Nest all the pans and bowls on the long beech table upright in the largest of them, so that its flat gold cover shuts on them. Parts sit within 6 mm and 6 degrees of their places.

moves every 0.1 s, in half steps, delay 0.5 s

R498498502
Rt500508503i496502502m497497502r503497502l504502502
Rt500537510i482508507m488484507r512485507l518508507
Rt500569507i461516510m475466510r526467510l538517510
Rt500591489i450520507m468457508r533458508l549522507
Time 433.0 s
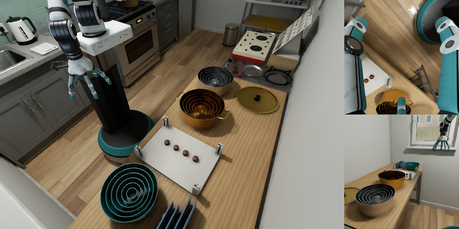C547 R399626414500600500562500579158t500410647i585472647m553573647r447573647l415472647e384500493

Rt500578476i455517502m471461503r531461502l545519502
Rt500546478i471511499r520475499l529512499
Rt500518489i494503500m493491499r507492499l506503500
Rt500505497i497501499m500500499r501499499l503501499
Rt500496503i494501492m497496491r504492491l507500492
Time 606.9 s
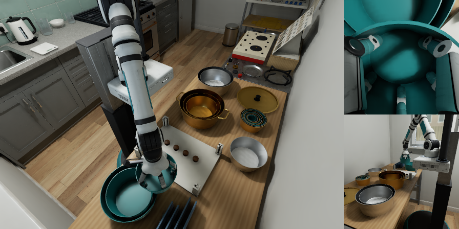C547 R482671326499600500573500568102t500438649i554483651m534547651r466546651l443483651e460539397

R602498532
R602498534
R602498534
R602498532
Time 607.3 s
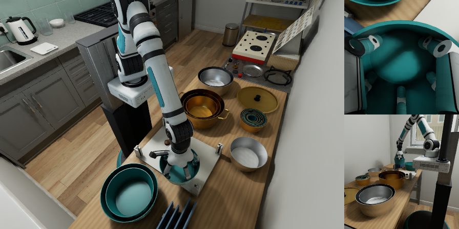C547 R505671334499600500573501568102t500438649i554483651m534547651r466546651l443483651e469539400

R602498532
R604498534
R602498534
R602498532
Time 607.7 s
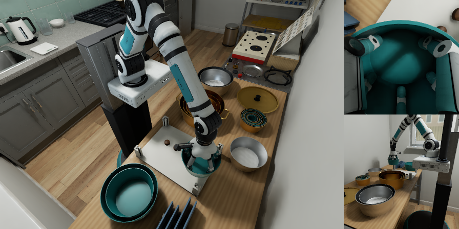C547 R527671341499600500573501568102t500438649i554483651m534547651r466546651l443483651e479542402

R602498532
R602500534
R598512532
R589528528
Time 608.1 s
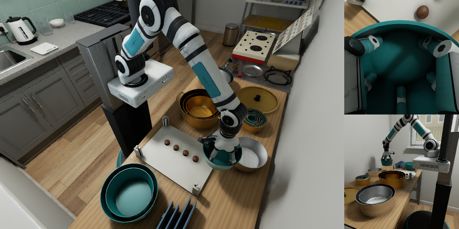C547 R550671349499600500573501568102t500438649i554483651m534547651r466546651l443483651e490547403

R562560520
R533586511
R510592504
R498580500
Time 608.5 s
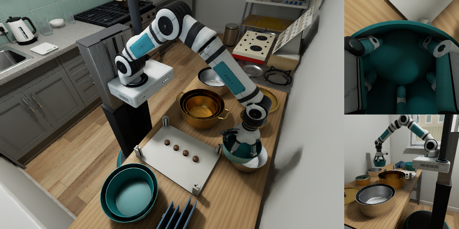C547 R573672356499600500573501568102t500438649i554483651m534547651r466546651l443483651e501556405

R496558499
R496538499
R496526499
R496520499
